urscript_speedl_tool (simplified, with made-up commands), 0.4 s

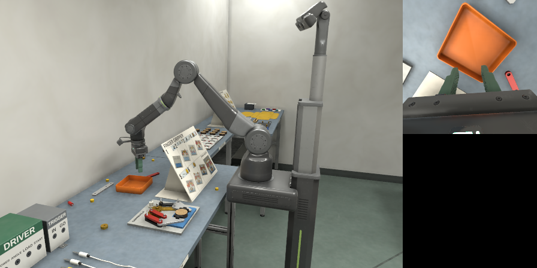R -311 538 1447, 0 100 -1, -41 1 91, 42. Base. Camera 644, 0 24 97, 100 0 0

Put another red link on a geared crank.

speedl(in_tool([-0.186, 0.198, 0.053, 0.00, 0.00, -0.72]), a=5)
rq_move(157)
set_base([0.000, 0.000, 0.000])
